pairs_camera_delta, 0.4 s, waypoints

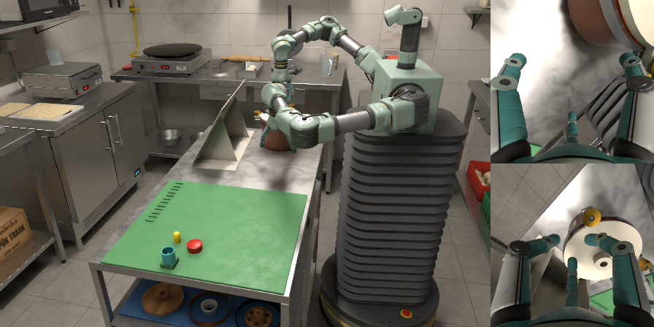R 164 -296 1841, 3 89 46, 6 46 -89, 44, tips 0 -30 146, 26 15 147, -26 15 147. L 149 -95 1649, 18 69 70, 41 -70 59, 142, tips 0 83 146, 71 -41 147, -71 -41 147. Base. Camera 779, -3 -89 -46

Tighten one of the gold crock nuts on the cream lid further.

R: position x=+0 y=+0 z=+0 grip=+1 thumb thumb_x=+0 thumb_y=+1 thumb_z=+0 index index_x=+0 index_y=+0 index_z=+0 middle middle_x=+0 middle_y=+1 middle_z=-1 | L: position x=+15 y=-2 z=+2 rotation rx=-0.1 ry=-2.4 rz=-1.7 thumb thumb_x=+0 thumb_y=+7 thumb_z=-3 index index_x=+0 index_y=+0 index_z=+0 middle middle_x=+1 middle_y=+0 middle_z=+0 | base forward=+0 left=+0 turn_left=+0.0
